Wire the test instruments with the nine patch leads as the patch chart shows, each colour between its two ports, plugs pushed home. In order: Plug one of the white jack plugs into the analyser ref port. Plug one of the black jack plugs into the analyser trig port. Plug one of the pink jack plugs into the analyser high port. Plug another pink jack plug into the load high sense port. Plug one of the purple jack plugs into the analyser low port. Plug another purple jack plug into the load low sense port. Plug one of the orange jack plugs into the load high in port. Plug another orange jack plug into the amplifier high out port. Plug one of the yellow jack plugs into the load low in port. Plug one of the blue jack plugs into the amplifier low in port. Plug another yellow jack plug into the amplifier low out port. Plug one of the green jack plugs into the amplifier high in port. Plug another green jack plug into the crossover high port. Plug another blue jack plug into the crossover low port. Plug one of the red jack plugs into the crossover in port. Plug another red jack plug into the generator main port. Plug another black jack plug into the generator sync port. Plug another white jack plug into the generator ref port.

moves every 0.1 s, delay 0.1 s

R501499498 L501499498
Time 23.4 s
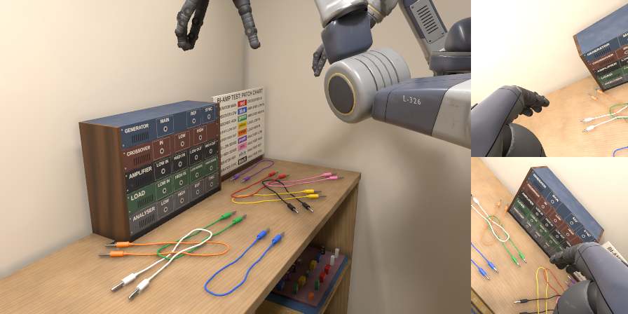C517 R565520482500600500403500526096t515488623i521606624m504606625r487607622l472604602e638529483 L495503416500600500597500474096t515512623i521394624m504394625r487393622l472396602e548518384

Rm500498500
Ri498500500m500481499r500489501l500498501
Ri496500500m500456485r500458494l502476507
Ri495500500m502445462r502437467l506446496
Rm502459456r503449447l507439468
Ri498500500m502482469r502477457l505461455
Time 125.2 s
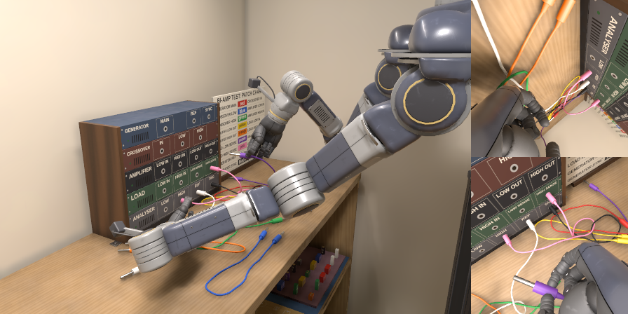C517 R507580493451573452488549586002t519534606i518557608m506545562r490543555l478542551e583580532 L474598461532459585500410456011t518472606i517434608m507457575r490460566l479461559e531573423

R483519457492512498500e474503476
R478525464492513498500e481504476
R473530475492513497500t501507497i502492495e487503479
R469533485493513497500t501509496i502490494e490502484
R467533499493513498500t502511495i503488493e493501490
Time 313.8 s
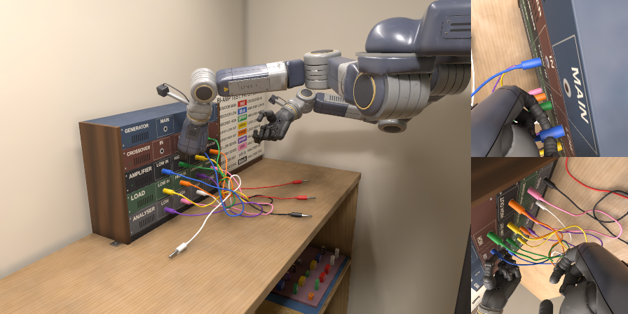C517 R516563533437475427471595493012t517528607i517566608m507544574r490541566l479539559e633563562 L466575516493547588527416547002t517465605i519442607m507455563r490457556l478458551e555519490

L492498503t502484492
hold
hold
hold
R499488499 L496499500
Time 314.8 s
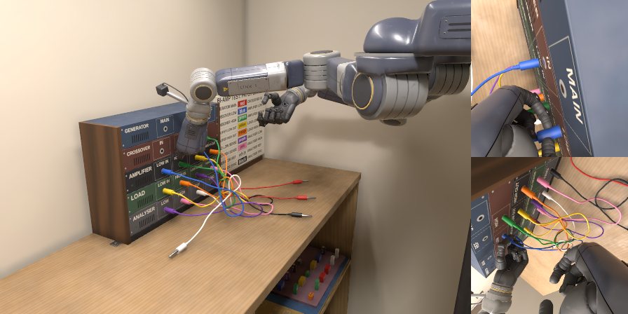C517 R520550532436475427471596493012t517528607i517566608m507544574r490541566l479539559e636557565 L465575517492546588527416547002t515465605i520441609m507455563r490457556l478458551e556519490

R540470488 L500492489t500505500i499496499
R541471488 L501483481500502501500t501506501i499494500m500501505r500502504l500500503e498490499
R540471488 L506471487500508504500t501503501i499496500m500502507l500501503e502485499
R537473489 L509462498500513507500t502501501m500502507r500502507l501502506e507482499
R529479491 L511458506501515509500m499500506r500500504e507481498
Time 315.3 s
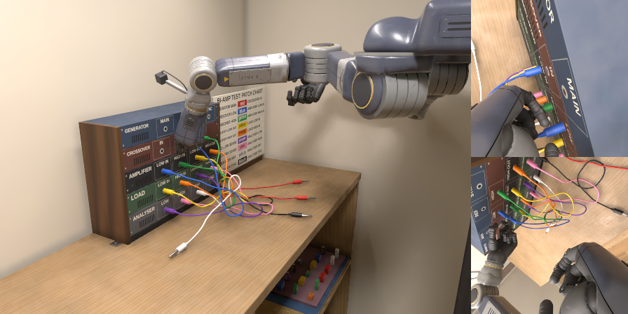C517 R543532526436476427471596493012t517528607i517566608m507544574r490541566l479539559e653552565 L467565512497546589535417544012t516472606i517434608m507456568r490459559l478459554e556515490

R520484493 L512457509501515509500m499500505r500500504l500500503
R510491496 L511457509500515509500m500500503r500500502l500500502
L510457508500516509500m500500502r500500502e504491499
L511459509501516509500e501499500
L513463510501515509500r500501501l500500501e502507502
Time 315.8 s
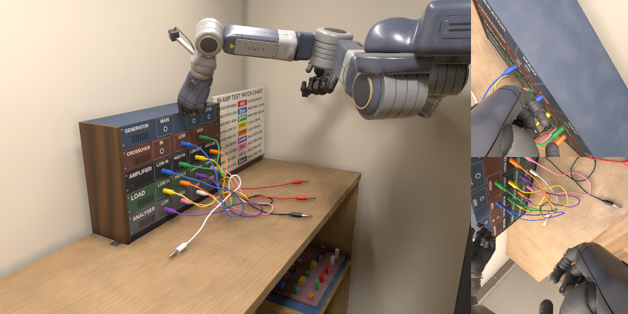C517 R551526524436475427471596493012t517528607i517566608m507544574r490541566l479539559e659550564 L474541517515547587560426530012t517472606i517434608m506457574r490459565l478460558e560506489

L519477514501515509500r500501501e508509503
L525493518501516509500e515508503
R501500498 L529506521501516509500e521510503
L531514523501515509500e524513503
L532518524500515509500e524515502
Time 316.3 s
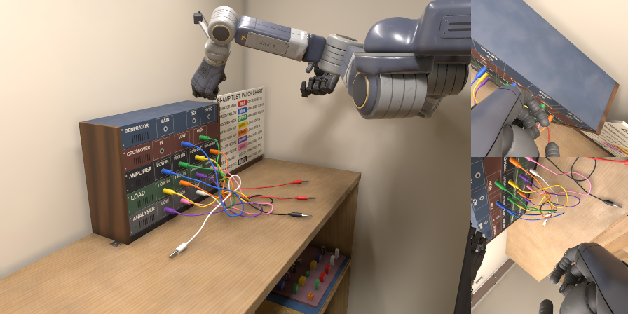C517 R551526524437475427471595493012t517528607i517566608m507544574r490541566l479539559e659551564 L485534526530550581577437511012t517472606i517434608m506457574r490460566l478460559e567511491

L532518524500515509500e523514500
L532517523501515509500
L532517523501515509500
L533517524500516509500
L533517524500516509500
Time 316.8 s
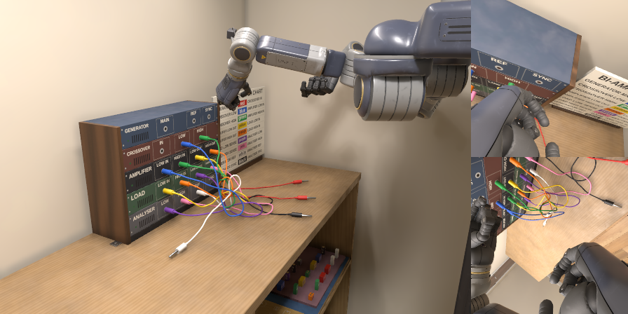C517 R551526524437475427471595493012t517528607i517566608m507544574r490541566l479539559e659551564 L504545540543556571586452486012t517472606i517434608m506457574r490460566l478460559e581519491

Re499500499 L533517524500515509500e518514496
L533517524501515509500e518513495
L533517524501515509500
L532517524500515509500
L530519523500515509500
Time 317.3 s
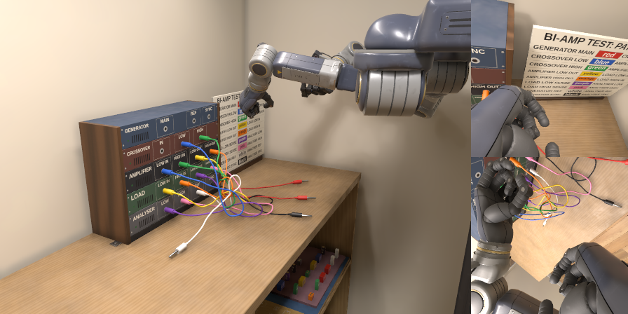C517 R551526524437475427471595492012t517528607i517566608m507544574r490541566l479539559e659550564 L524556555552566554585468457012t517472606i517434608m506457574r490460566l478460559e591528488

L527522521501515509500
L521529515501515509500e503517497
L516536510501515509500e499518498
L512540508500515509500
L510541507500515509500
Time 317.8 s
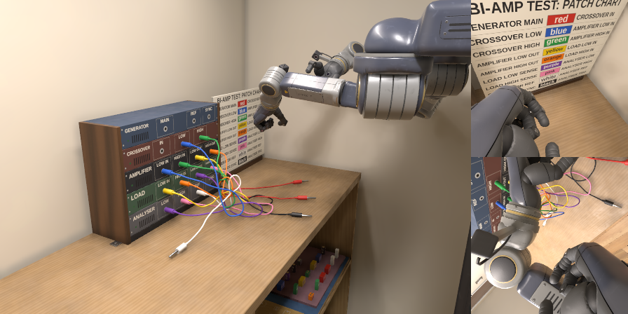C517 R551526524437475427471595493012t517528607i517566608m507544574r490541566l479539559e659551564 L537573564553575539573483433012t517472606i517434608m506457574r490460566l478460559e594538486

L510542507501515509500
L510542507501515509500
L510542506501515509500e489519496
L510542506501515509500e488516497
L510541507500514509500
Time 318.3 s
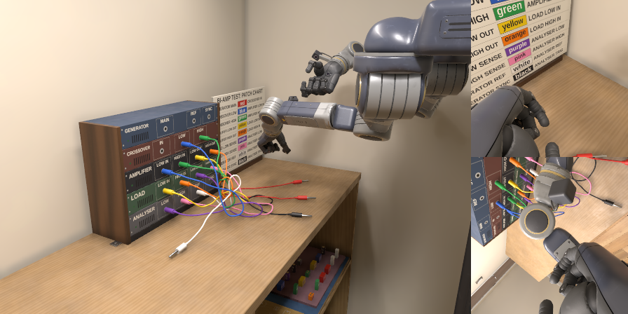C517 R550526524437475427471595493012t517528607i517566608m507544574r490541566l479539559e659551564 L542597569549584524551494414012t517472606i517434608m506457574r490460566l478460559e589551484

L510539506500513508500
L508530504501511507500
L506521503501508505500
L503510501
L501503499500501501500
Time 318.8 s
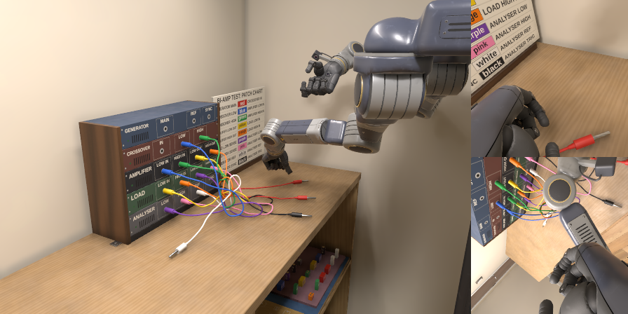C517 R550526524437475427471595493012t517528607i517566608m507544574r490541566l479539559e659551564 L546615572542590514533499406012t517472606i517434608m506457574r490460566l478460559e582558482

hold
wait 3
L500498498
hold
hold
hold
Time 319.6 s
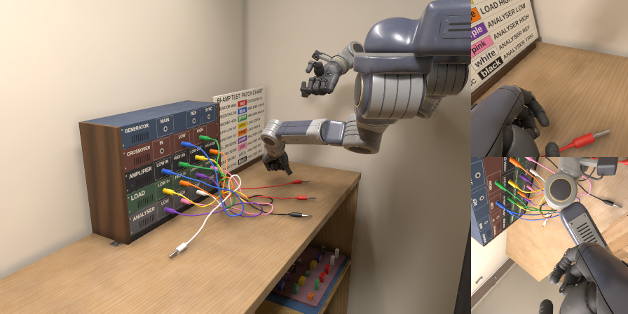C517 R551526524437475427471595493012t517528607i517566608m507544574r490541566l479539559e659551564 L546615572542590514533499405012t517472606i517434608m506457574r490460566l478460559e582559482

L506504500
L514510501
L520515502501500500500
L521517503
L516517502
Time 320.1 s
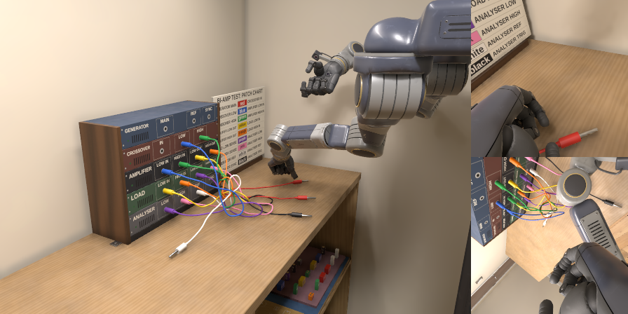C517 R551526524437475427471595493012t517528607i517566608m507544574r490541566l479539559e659551564 L553620573542590514532500405012t517472606i517434608m506457574r490460566l478460559e584560480

L509515500500501500500
L503512499e495500501
L500510499
hold
L500501498
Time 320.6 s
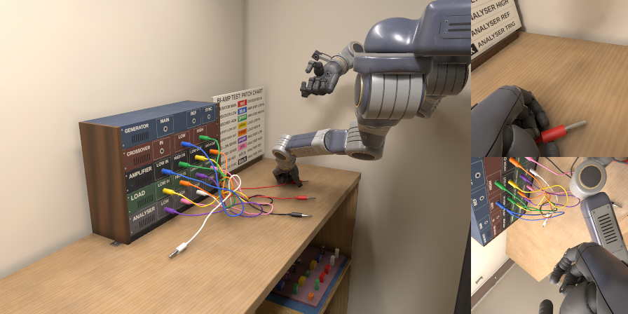C517 R550526524437475427471595493012t517528607i517566608m507544574r490541566l479539559e659551564 L556627574542590514532500405012t517472606i517434608m506457574r490460566l478460559e583562480

Lt500496500i500504500
Lt500495500i501505500
hold
Li501505500
Li500505500
Lt499499500i500505500
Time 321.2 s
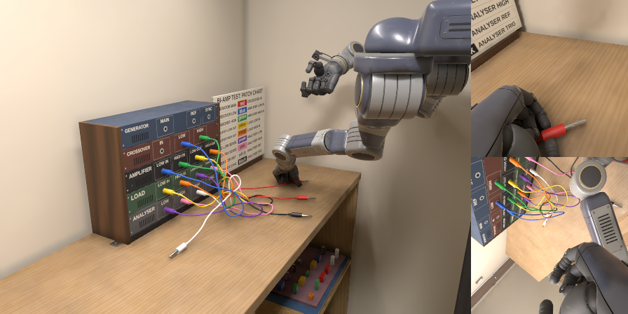C517 R551526524437475427471595493012t517528607i517566608m507544574r490541566l479539559e659551564 L556628574542590514532500405005t518468606i518438608m506457574r490460566l478460559e583562479

Lt500500499i500502499
Lt501493496i502507495m500500498r500500498l501500498
Lt502486493i503513492m500500497r500500497
L501500498t502484492i503514492m500500497l501500497
Lt501488495i502511495m500500497r500500497
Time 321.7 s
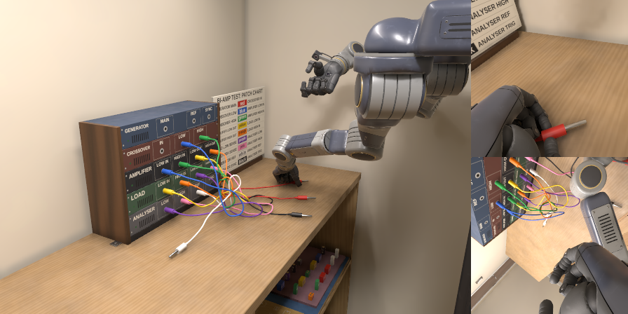C517 R550526524437475427471595492012t517528607i517566608m507544574r490541566l479539559e659551564 L556628574542590514532500405002t518466605i519442606m506457573r490460565l479460558e583562479

Lt500493497i501507497m500500497r500500497l501500498
Lt500492497i501508497m500500497l500500498
Lt501490495i501510495m500500497r500500497l500500498
Lt501488494i502511494m500500497l500500498
Lt502486492i503514492m500500497r500499497l500499498
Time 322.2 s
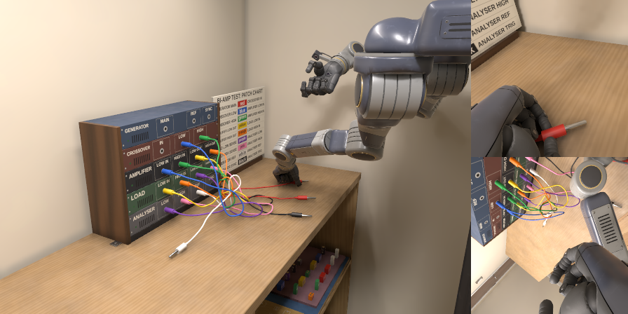C517 R551526524437475427471595493012t517528607i517566608m507544574r490541566l479539559e659551564 L556628574542590514532500405001t518466605i518443607m506457568r490460561l479460555e583562479

Lt502484491i503515491m500500497l500499498e496506497
L500500499l500499498e494512492
Lt502486493i503513493m500499498r499499499e492515491
Lt502484491i503515491l500499499e491515491
Lm500499499r500499499e490513492
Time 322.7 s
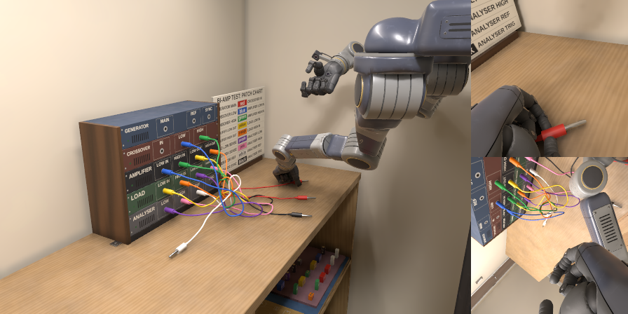C517 R551526524437475427471595493012t517528607i517566608m507544574r490541566l479539559e659551564 L556628574542590514532500405001t518465605i518443607m506456563r490459557l478459551e581567477

Lr500498499e489512492
Le488511492
Le488510492
Le487510492
Le486509493
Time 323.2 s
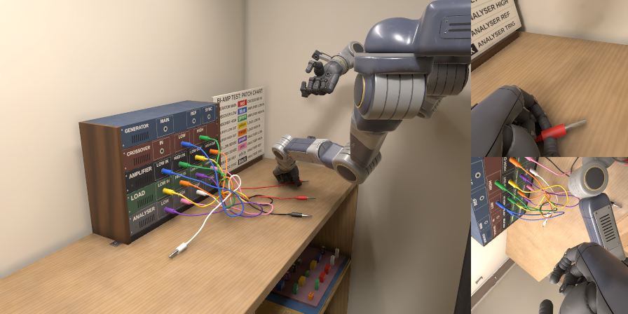C517 R551526524437475427471595493012t517528607i517566608m507544574r490541566l479539559e659551564 L556628574542590514532500405001t518465605i519443607m506455563r490457556l478458551e576574472

Le486507493
L500496499e487506494
L499486498e492504496
L500474495501498499500t501487493i502513493e500504495
L506467486500495497500t501492496i502509496m500499499r500499499l500500499
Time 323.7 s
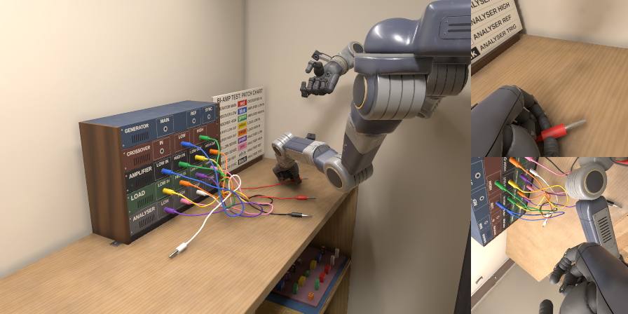C517 R550526524437475427471595492012t517528607i517566608m507544574r490541566l479539559e659551564 L556624573542590514532500405001t518465605i519443607m506455563r490457556l478458551e570578469

L514467475499491496500i500508496
L521472467499487494500t501490495i498509495
L526478462499485493500t502489494i501511494
L528480460498485492500t502487493i503513493m500501501r500501500l500500501
L528481461498485492500t502485491i503514491
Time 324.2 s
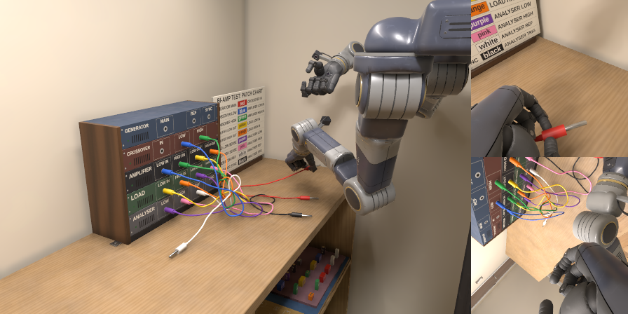C517 R551526524437475427471595493012t517528607i517566608m507544574r490541566l479539559e659551564 L565610560546586522550496413002t518465606i519443607m506454562r490456555l478458550e579587455

L528481461498484493500t502484491i503515491
L527481460498484492500l501500500
L521481461498484492500
L510481462498484493500e502506477
L493481462498485493500e499505482
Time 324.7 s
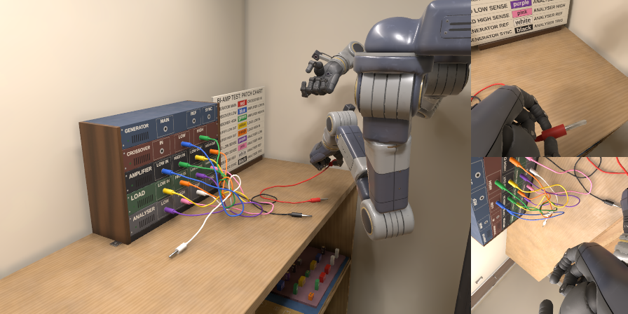C517 R551526524437475427471595493012t517528607i517566608m507544574r490541566l479539559e659551564 L579598537549580536574484435001t518465606i518443607m506455563r490457555l478458551e583595436

L478482463498485492500e495504486
L470482464498484492500e494503490
L468482464498484492500e495502493
L467482463498484493500e497501496
L467482463498484493500e499500501
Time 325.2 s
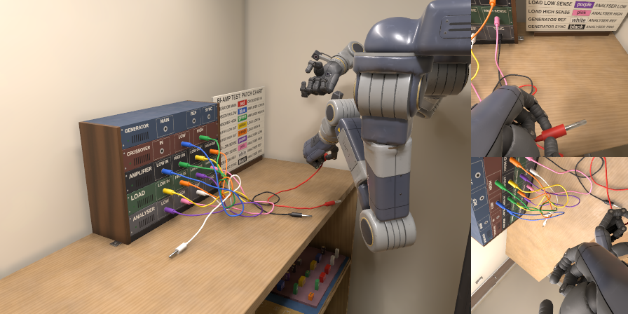C517 R550526524437475427471595493012t517528607i517566608m507544574r490541566l479539559e659551564 L566587518547574548587471460001t518465606i518443607m506455563r490457555l478458551e580597428

L467482464498484493500e504499507
L467482464498484493500e507497514
L467482463498484493500
R499500498 L469483466498485493500
R496501496 L477487475499489495500e506492528
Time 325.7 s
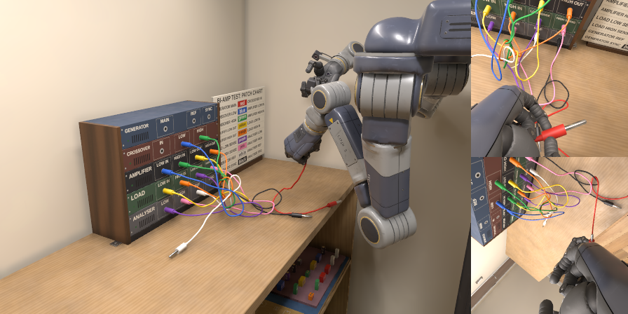C517 R550526524437475427471595493012t517528607i517566608m507544574r490541566l479539559e659551564 L548577499540569560590458488001t518465606i518443607m506455563r490457555l478458551e581596432

R494503495 L482489484500492497500e527482537
R493503495 L486492485499494498500e541471545
R493503495 L490495485498494497500t502485492i503514492e534468542
R491504493499500501500 L488494484498493497500t502484491i503515491e523466542
R482508488e487503503 L481490478499491496500e514452554
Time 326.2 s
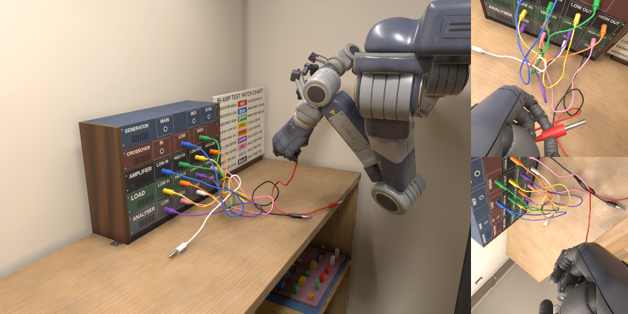C517 R547528523437475427471595492012t517528607i517566608m507544574r490541566l479539559e656551565 L540572491536567564588452501001t518465606i518443607m506455563r490457555l478458551e594585452

R473513484498500501500e480503504 L476487472499488494500e501440562
R468516482498500501500e474506503 L471487472498486493500e483438559
R465518479498500502500e470508502 L466489476498485493500e469442548
R463519478497500502500 L460493485498484493500e468447536
R463519478497500502500 L455499496498484493500e473449526
